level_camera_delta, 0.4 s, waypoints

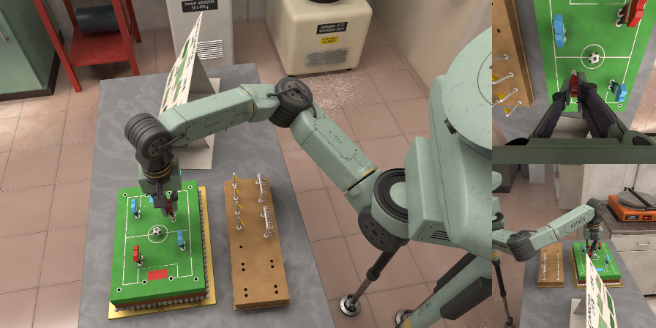R -187 778 482, 0 100 0, -99 0 -14, 9. Base. Camera 907, 0 79 62, 100 0 0

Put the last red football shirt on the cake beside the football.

R499511500500500500498 B500500500
